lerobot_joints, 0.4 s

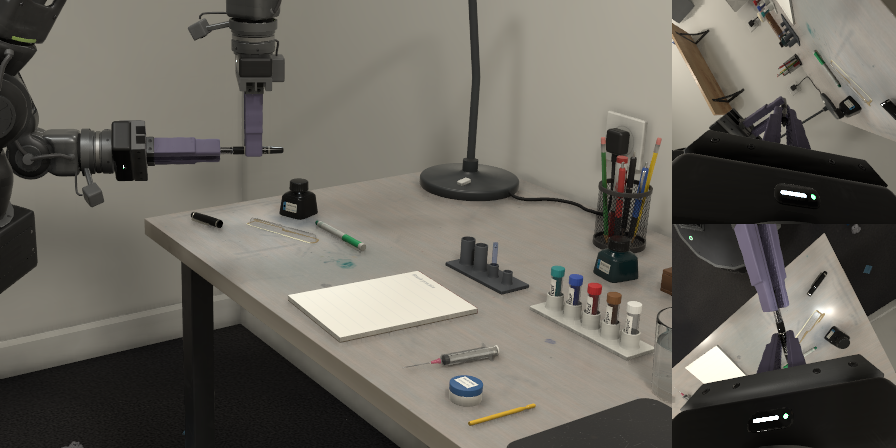R joints 47 5 19 108 -22 60 51, 395 -452 896, 0 0 -100, 94 35 0, 12. L joints -54 67 -3 109 163 68 -142, 374 -394 890, 35 -94 0, 70 26 -66, 11. Torso joints 480. Camera -1156 -909 1348, 92 19 -33, 22 -98 3
{"right_j1.pos": 47.3, "right_j2.pos": 4.9, "right_j3.pos": 18.5, "right_j4.pos": 107.7, "right_j5.pos": -22.3, "right_j6.pos": 59.5, "right_j7.pos": 50.7, "right_grip.pos": 10, "left_j1.pos": -54.1, "left_j2.pos": 67.3, "left_j3.pos": -2.6, "left_j4.pos": 109.0, "left_j5.pos": 163.4, "left_j6.pos": 68.4, "left_j7.pos": -142.2, "left_grip.pos": 10, "t1.pos": 479.6}

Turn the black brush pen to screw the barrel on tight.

{"right_j1.pos": 47.3, "right_j2.pos": 5.0, "right_j3.pos": 18.5, "right_j4.pos": 107.7, "right_j5.pos": -22.5, "right_j6.pos": 59.4, "right_j7.pos": 50.8, "right_grip.pos": 6, "left_j1.pos": -54.6, "left_j2.pos": 67.6, "left_j3.pos": -2.9, "left_j4.pos": 109.1, "left_j5.pos": 164.1, "left_j6.pos": 68.9, "left_j7.pos": -159.2, "left_grip.pos": 16, "t1.pos": 480.7}
